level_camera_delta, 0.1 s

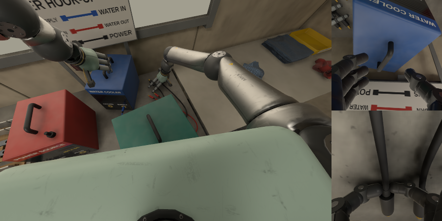R -35 696 581, -19 97 18, -77 -4 -63, 8, tips 0 -15 129, 23 100 132, 0 11 131, -23 102 129. L -299 355 386, -13 82 56, -97 0 -23, 59, tips 0 39 145, 23 -38 147, 0 -38 146, -23 -38 147. Base. Camera 698, 0 90 44, 100 0 0

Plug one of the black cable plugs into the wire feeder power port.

R499492499501500499497t500503498i500502498m500493495r500500500 L500500501500500500501t500500500i500500500m500500500r500500500 B500500500
